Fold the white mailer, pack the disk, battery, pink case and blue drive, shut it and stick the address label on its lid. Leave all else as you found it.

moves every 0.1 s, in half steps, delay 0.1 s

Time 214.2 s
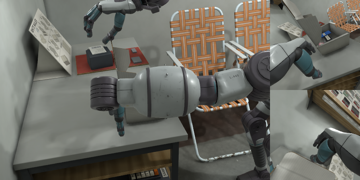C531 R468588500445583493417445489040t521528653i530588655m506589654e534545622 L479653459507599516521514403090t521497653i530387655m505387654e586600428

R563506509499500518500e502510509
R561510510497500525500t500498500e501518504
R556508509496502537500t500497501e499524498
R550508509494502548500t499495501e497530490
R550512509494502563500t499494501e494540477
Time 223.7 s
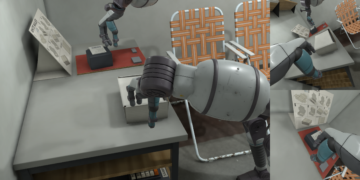C531 R466629591511598487432517571035t521530654i530586655m506586655e557583663 L502633443494598516538517409090t522497653i530387655m505387654e620603400

R423496615484536490500e495488497
R425502618484536490500e490488490
R425502618484536492500e485486484
R440508601488530494500e484488482
R456516573491524495500
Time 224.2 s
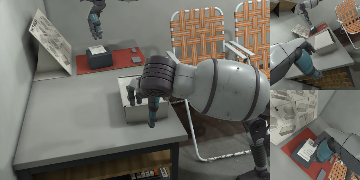C531 R447629620515593468461536585035t521530654i530586655m506586655e554580662 L502633443494599516538517409090t522497653i530387655m505387654e620603400

R474526538496514498500
R487536513
R498528497
R500512497
hold
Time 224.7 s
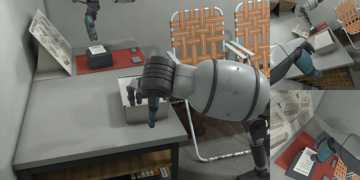C531 R440635630514591461472541587035t521530654i530586655m506586655e552581658 L502633443494599516538517409090t522497653i530387655m505387654e620603400

hold
hold
R499516498
R499534496
R499546496
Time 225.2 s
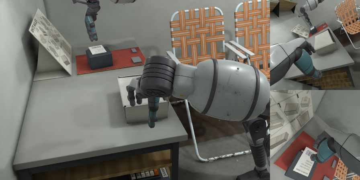C531 R440637630513592462471540587035t521530654i530586655m506586655e553582658 L503633443494598516538517409090t522497653i530387655m505387654e620603400

R499544496
R504536489
R508524478
R512510470
R512500467e502500503
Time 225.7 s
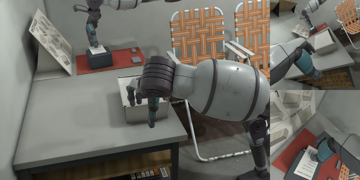C531 R441646627513591462471540587035t521530654i530586655m506586655e553586657 L502633443494599516538517409090t522497653i530387655m505387654e620603400

R509488475
R504478489
R502482499
hold
hold
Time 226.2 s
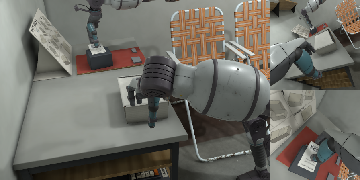C531 R443643622513592462471540587035t521530654i530586655m506586655e553585657 L502633443494598516538517409090t522497653i530387655m505387654e620603400

hold
R498498501t500505500i500496500m500496500
R497494505t500507500i500494500m500494500
R498494507i500494500
R498496507t500506500i500494500m500494500
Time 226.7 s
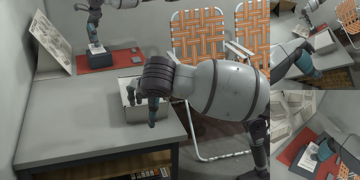C531 R442643623513592462471540587029t522534654i530583655m506583655e553585657 L502633443494598516538517409090t522497653i530387655m505387654e620603400

R498496507t500505500i500494500m500494500
R497494505t500505500i500494500m500494500
R498494504t500505500i500494500m500494500
Rt500505500i500494500m500494500
Rt500505500i500494500m500494500
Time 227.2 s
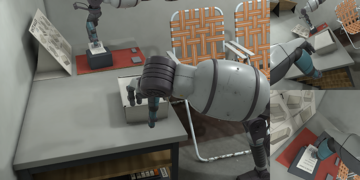C531 R442641624513592462471540587010t522543654i530573655m506573655e553584657 L502633443494598516538517409090t522497653i530387655m505387654e620603400

Rt500506500i500493500m500494500
Rt500506499i500494499m500494499
R499498498t500502499i500497499m500499499
R502488493t500505498i500496498m500498499
R504474486t500509497i500494498m500497499
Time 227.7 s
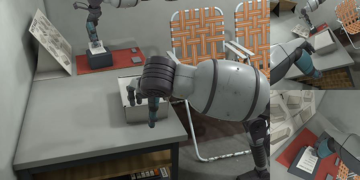C531 R442641624513592462471540587000t522548654i530566655m506566655e553584657 L502633443494598516538517409090t522497653i530387655m505387654e620603400

R507464477t501512496i500492497m500496498
R508460471t501512496
R508458465
R510454464
R510446464
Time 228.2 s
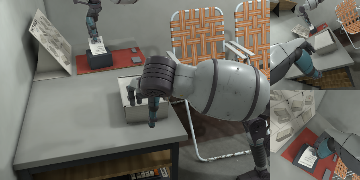C531 R443633619513592462471540587000t522549653i530565654m505566654e552582657 L503633443494598516538517409090t522497653i530387655m505387654e620603400

R511436468499498498500e493476498
R513434472499496498500e494472502
R518440471500492500500
R530458448500480500500
R542472421501468502500
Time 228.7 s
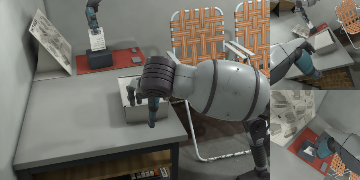C531 R447618610514592462469540586000t522549653i530565654m505566654e550577657 L503633443494598516538517409090t522497653i530387655m505387654e620603400

R554484398503460500500
R562488385503456500500e494502489
R565490379503454500500
R566490381501452502500
R569496384500452500500
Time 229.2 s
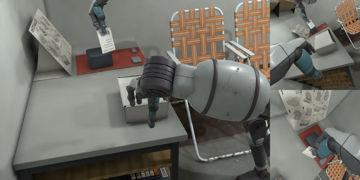C531 R462612583524593473438537570000t522549653i530565654m505566654e549578654 L502633443494598516538517409090t522497653i530387655m505387654e620603400

R572502384500452500500e489510473
R569504381501452502500e484508467
R567502378501452502500e479506458
R567504378501452502500e479510451
R564502381498454501500e479510448
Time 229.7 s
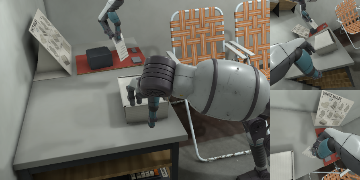C531 R479613558531594485416534543000t522549653i530565654m505566654e546580648 L503633443494599516538517409090t522497653i530387655m505387654e620603400

R565506382498454501500e479510445
R569512381500454503500e481514441
R568512380500452503500e482512435
R566516384500454503500e482512432
R555516402498462501500e485512443
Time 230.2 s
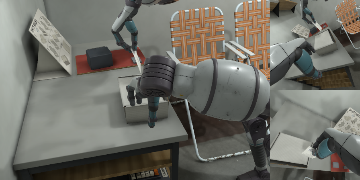C531 R495614528532595499405532506000t522549653i530565654m505566654e541583633 L502633443494599516538517409090t522497653i530387655m505387654e620603400

R541510426498472501500
R523504461498484501500
hold
R501500502
hold
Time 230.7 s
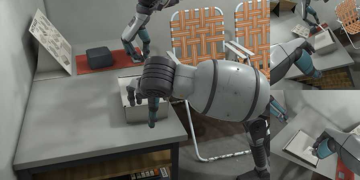C531 R505617513530595506406530485000t522549653i530565654m505566654e539584623 L502633443494598516538517409090t522497653i530387655m505387654e620603400

hold
R497516500
R493532501
R490542500
R489538499
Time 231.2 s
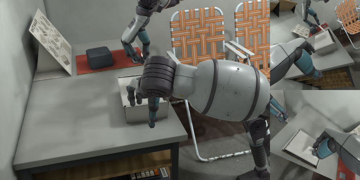C531 R504621513530595505406531485000t522549653i530565654m505566654e540587624 L503633443494598516538517409090t522497653i530387655m505387654e620603400

R486536496
R482534496
R479534496
R478536497i499492497m501496498e503508498
R475538497e502508496
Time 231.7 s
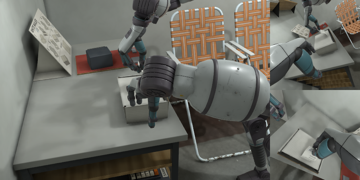C531 R500629512530595506406531485000t522550653i530565654m505566654e540590623 L503633443494599516538517409090t522497653i530387655m505387654e620603400

R473538498e502508496
R473540498
R475534497
R479532496
R483528498
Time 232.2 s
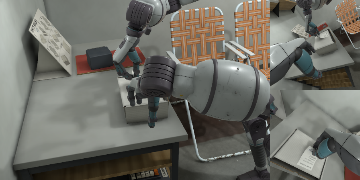C531 R493639512530595506406531485000t522550653i530565654m506566654e541593620 L502633443494599516538517409090t522497653i530387655m505387654e620603400

R489518499
hold
R500500500
hold
hold
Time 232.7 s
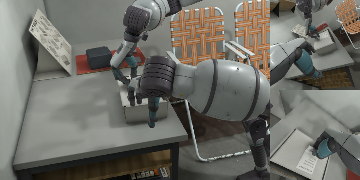C531 R491642511530595505406531485000t522549653i530565654m506566654e541594620 L502633443494599516538517409090t522497653i530387655m505387654e620603400

R504500499499508511500t501505499i500496499m500498500
R510498500497514522500t500499500i500499500m500499500
R517500499496512531500i500501500m500501500
R522500498496506534500
R524504499497502535500t500499500i500502500m500501499e511510527
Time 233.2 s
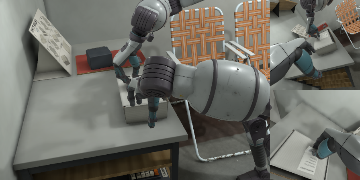C531 R492642511518598502402518491000t521548653i530565655m506567655e543595623 L502633443494598516538517409090t522497653i530387655m505387654e620603400

R523504500497500535500i500502500m500501499
R521508501497500535500t500495500i500507500m500505499
R521510501496498534500t500491500i500514500m500510500
R521508507497498528500t500488500i500518499m500513500
R517508515499496521500t500487500i500520499m500514500
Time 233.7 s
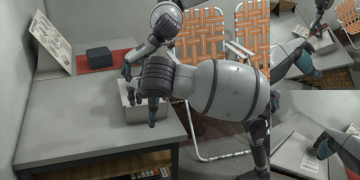C531 R496643511487599499401487491009t521544653i529571654m506574654e546599629 L503633443494598516538517409090t522497653i530387655m505387654e620603400

R504506515500498513500t500488501i500520499m500515500
R493504508t500488500i500520499m500515499
R486502501t500486500i500513500m500516499e497492500
R486502498t500484500i500505501m500516499
R489502499t500481500i500503502m500507501
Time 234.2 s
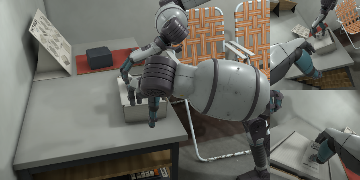C531 R496644513477597498403477490052t522527653i530601653m506597653e548600632 L503633443494598516538517409090t522497653i530387655m505387654e620603400

R492500499t500478499i500504501m500503501
R493490501t500477499i500504501m500501501
R490480500t500481498
R478478497t500494499
R462486494t500508501
